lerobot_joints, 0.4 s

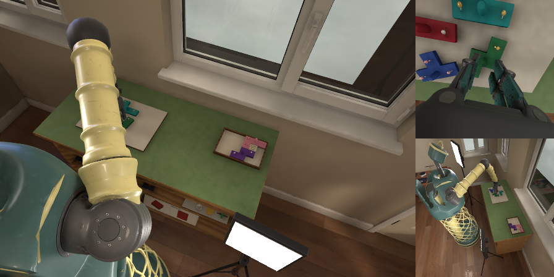R joints 112 -22 12 83 -8 -27 54, 749 108 85, 0 0 -100, -38 -93 0, 31. Torso joints 832. Base. Camera -85 -411 1200, 57 3 -82, 13 -99 6
{"j1.pos": 111.9, "j2.pos": -21.9, "j3.pos": 12.2, "j4.pos": 82.9, "j5.pos": -7.6, "j6.pos": -27.4, "j7.pos": 53.7, "grip.pos": 27, "t1.pos": 831.6, "forward.pos": 0.0, "left.pos": 0.0, "turn_left.pos": 0.0}

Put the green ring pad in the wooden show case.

{"j1.pos": 110.5, "j2.pos": -21.4, "j3.pos": 12.5, "j4.pos": 81.8, "j5.pos": -9.8, "j6.pos": -27.4, "j7.pos": 55.2, "grip.pos": 27, "t1.pos": 830.5, "forward.pos": 0.0, "left.pos": 0.0, "turn_left.pos": 0.0}
